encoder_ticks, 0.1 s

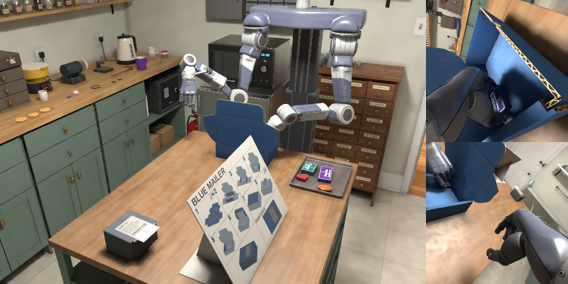R joints 20 28 37 102 34 -116 -68, 421 -376 1049, 15 9 -99, 84 51 17, 22, tips 15 21 125, 15 73 125, 6 43 74, -10 40 66, -21 39 60. L joints 16 18 -53 86 32 -55 -66, 474 -45 900, 47 1 -88, -2 100 0, 34, tips 15 -12 124, 15 -77 125, 6 -46 63, -10 -42 56, -22 -42 51. Torso joints 707. Base. Camera 1801 470 1685, -79 -42 -45, -47 88 -2
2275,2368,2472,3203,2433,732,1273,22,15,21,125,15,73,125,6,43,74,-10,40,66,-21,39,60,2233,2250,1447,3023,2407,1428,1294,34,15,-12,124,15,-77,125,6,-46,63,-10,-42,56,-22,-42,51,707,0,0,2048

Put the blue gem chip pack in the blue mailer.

2275,2368,2471,3202,2432,733,1273,22,15,21,125,15,73,125,6,43,74,-10,40,66,-22,40,59,2233,2248,1447,3014,2409,1438,1286,19,16,-28,122,17,-60,122,6,-46,63,-10,-42,57,-22,-42,51,707,0,0,2048
